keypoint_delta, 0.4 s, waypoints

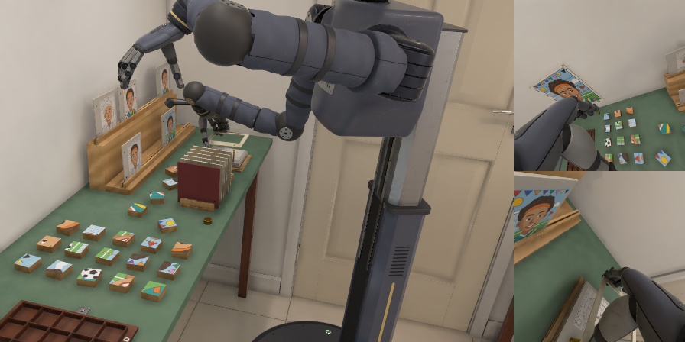R -101 617 1551, 26 97 -3, 21 -2 98, 96, tips 15 -22 117, 21 113 120, 5 109 124, -12 111 119, -28 103 103. L -205 288 1036, 0 100 0, 99 0 15, 96, tips 15 12 123, 21 -106 124, 4 -106 125, -13 -107 122, -28 -104 102. Base. Camera 1470, 3 42 91, 100 -8 0

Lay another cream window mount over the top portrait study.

R502501499495501501495500501t499501500i500493503m500496501r501497501l500501499 L500500499 B500500500
